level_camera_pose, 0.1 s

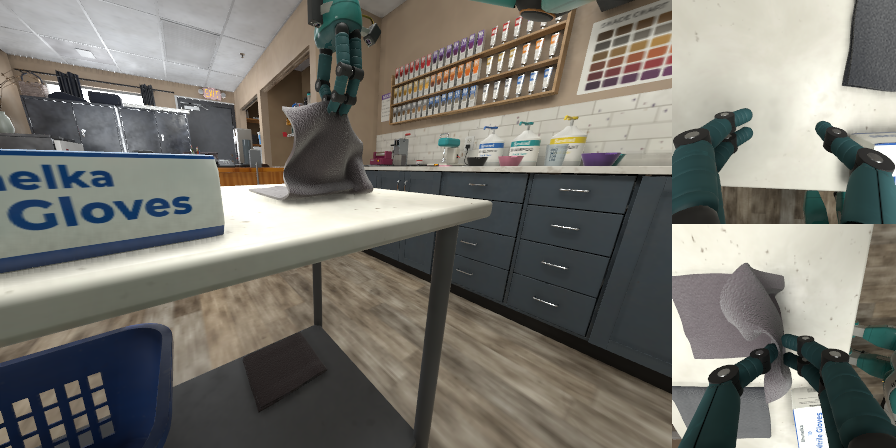R 0 -97 404, 0 100 0, 57 0 -82, 0, tips 0 -13 147, 12 5 147, -12 5 147. L -471 -65 80, -17 95 24, 82 0 57, 70, tips 0 44 146, 12 -42 147, -12 -43 147. Head -34 14. Camera 907, 0 25 97, 100 0 0
R500476351500600500557500418000t500500500i500500500m500500500 L382484270483595524582500557070t500500500i500500500m500500500 E500500

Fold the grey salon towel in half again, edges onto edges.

R505477344500600500557500418000t500521490i500485493m500486493
